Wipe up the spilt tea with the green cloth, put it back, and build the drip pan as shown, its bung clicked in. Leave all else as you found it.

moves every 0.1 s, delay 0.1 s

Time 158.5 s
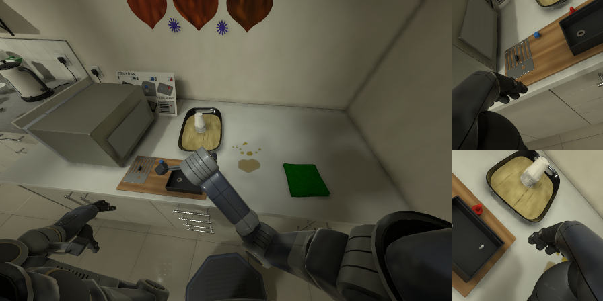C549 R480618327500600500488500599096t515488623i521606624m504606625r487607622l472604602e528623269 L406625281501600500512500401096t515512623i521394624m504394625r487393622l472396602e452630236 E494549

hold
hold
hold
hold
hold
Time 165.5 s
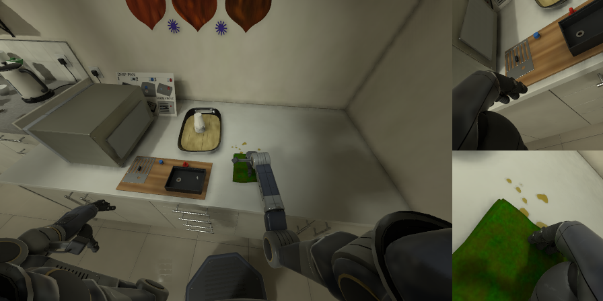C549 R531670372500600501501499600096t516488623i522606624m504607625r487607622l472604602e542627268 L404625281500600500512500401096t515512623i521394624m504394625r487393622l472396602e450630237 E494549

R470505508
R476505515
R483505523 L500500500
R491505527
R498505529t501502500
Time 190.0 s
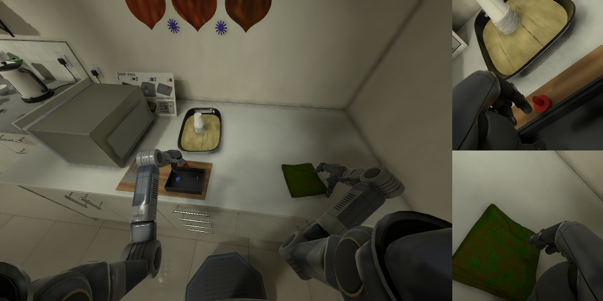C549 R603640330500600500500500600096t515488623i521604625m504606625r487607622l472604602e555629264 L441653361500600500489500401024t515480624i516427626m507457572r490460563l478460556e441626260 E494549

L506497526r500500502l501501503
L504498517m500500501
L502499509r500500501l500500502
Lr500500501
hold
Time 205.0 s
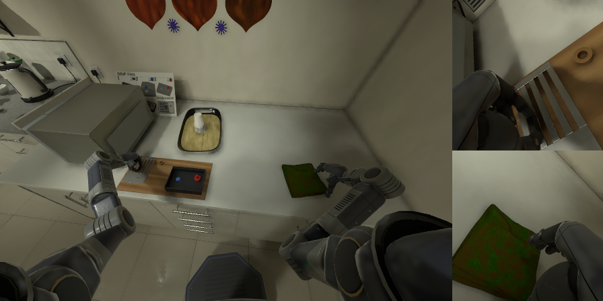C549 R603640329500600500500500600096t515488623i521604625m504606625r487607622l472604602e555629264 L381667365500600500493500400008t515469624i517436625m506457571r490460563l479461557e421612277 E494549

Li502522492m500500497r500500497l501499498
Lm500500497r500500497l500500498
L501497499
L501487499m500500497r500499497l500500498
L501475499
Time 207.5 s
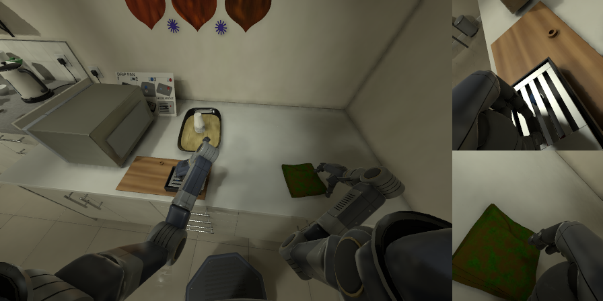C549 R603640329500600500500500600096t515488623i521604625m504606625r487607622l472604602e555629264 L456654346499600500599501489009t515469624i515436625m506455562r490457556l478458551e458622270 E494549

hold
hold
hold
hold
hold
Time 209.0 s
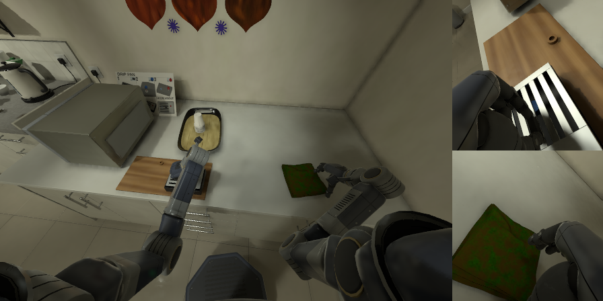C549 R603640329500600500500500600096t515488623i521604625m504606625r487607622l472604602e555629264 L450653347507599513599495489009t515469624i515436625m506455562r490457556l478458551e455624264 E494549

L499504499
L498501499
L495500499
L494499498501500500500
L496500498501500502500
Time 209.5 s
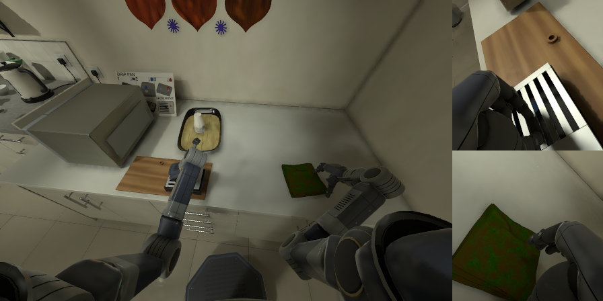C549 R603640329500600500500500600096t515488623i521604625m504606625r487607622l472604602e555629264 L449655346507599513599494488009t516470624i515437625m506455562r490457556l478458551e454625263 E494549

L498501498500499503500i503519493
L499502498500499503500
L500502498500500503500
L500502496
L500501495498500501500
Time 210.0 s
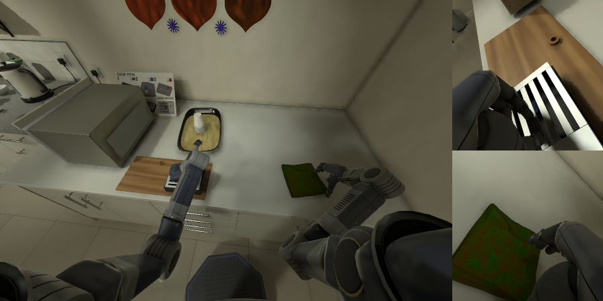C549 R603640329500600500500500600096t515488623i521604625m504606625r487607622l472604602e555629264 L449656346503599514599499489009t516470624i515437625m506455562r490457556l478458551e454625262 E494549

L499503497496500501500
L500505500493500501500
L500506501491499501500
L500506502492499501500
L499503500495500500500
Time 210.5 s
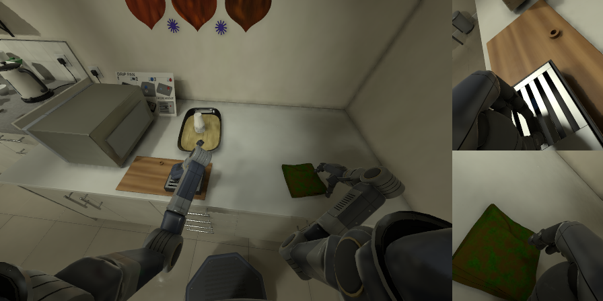C549 R603640329500600500500500600096t515488623i521604625m504606625r487607622l472604602e555629264 L449659346501600503599500489009t516470624i515437625m506455562r490457556l478458551e455624266 E494549

hold
hold
hold
L499500499t501488496i502510497
Lt501500500i500501500
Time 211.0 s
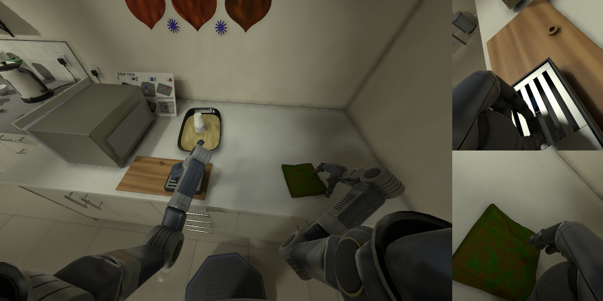C549 R603640329500600500500500600096t515488623i521604625m504606625r487607622l472604602e555629264 L449659346501600500599499489009t516470624i515437625m506455562r490457556l478458551e456623268 E494549

Lt500502500i500499500
Lt500503500i500497500
Lt500503500i500496500
Lt500508500i500492500m500501503r500501502l500501501
Lm500501506r500503503l501502505
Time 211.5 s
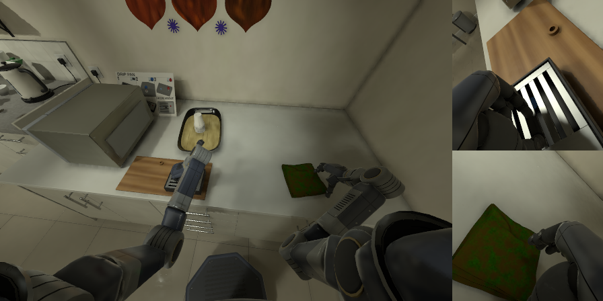C549 R603640329500600500500500600096t515488623i521604625m504606625r487607622l472604602e555629264 L449659346501600500599499489015t516474624i515433625m506455562r490457556l478458551e456623268 E494549

Lr500502506l500502503
Lm500500506r500501504l501502506
Li500499500m500500506r500500503
Lr500500502l501501504
Lt499500500m500501503r500500502
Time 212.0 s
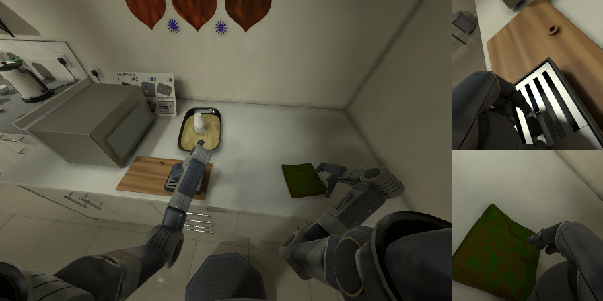C549 R603640329500600500500500600096t515488623i521604625m504606625r487607622l472604602e555629264 L449659346501600500599499489024t516480624i515427625m506456572r490460562l479461558e456623268 E494549

L500495499m500500502r500500502
L500488499m500500501r500500502l500500501
L499476499r500500502e497497507
L498464498r500500502
L496461495500503500500
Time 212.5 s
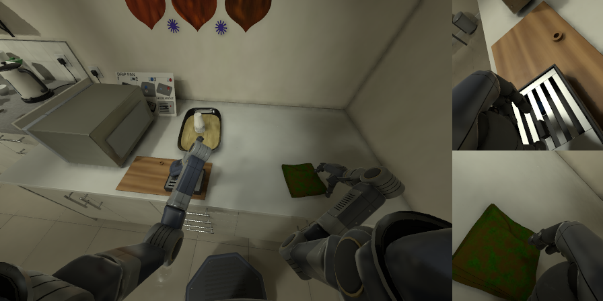C549 R603640329500600500500500600096t515488623i521604625m504606625r487607622l472604602e555629264 L449652346501600500599499489024t515480624i515426625m506456574r490460565l479461560e455622269 E494549

L493465490500509500500
L490471486500514500500
L488477484500517500500
L487481483500518500500
L487483483500517501500
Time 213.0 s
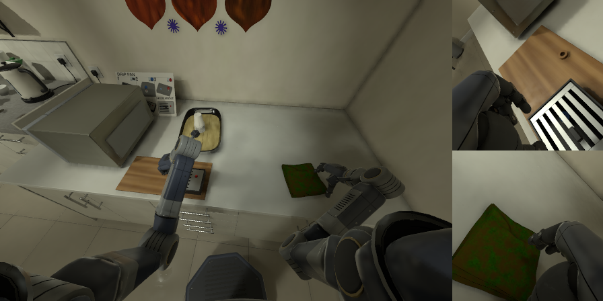C549 R603640329500600500500500600096t515488623i521604625m504606625r487607622l472604602e555629264 L444635340501600500594499467024t515480624i515426625m506456574r490460566l479461560e452624267 E494549

L489485486500514501500
L492489489499511500500
L495493493499507500500
L497497496500503500500
hold
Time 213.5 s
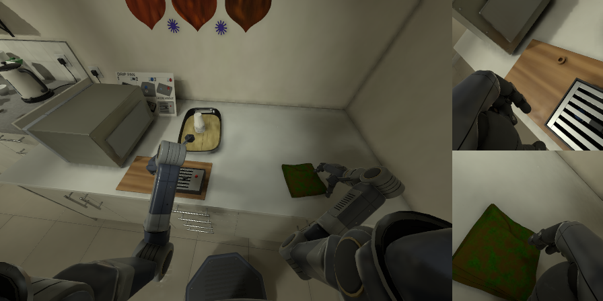C549 R603640330500600500500500600096t515488623i521604625m504606625r487607622l472604602e555629264 L440629335500600499585500448024t515480624i515426625m506456574r490460566l479461560e449626261 E494549

hold
hold
hold
hold
hold
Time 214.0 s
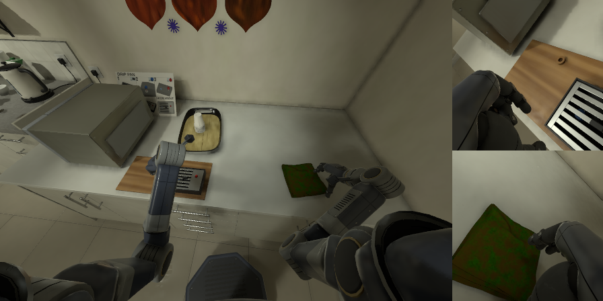C549 R603640330500600500500500600096t515488623i521604625m504606625r487607622l472604602e555629264 L440629334500600500585500448024t515480624i515426625m506456574r490460566l479461560e449626260 E494549

hold
hold
hold
hold
hold
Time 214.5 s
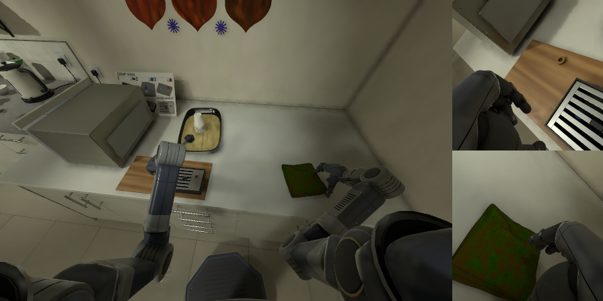C549 R603640330500600500500500600096t515488623i521604625m504606625r487607622l472604602e555629264 L440629334500600500585500448024t515480624i515426625m506456574r490460566l479461560e449626261 E494549

hold
hold
hold
hold
hold
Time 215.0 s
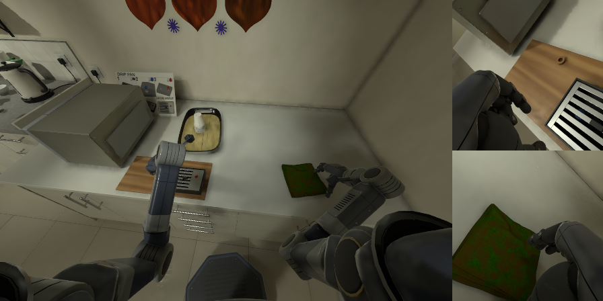C549 R603640330500600500500500600096t515488623i521604625m504606625r487607622l472604602e555629264 L440629334500600500585500448024t515480624i515426625m506456574r490460566l479461560e449626261 E494549

done
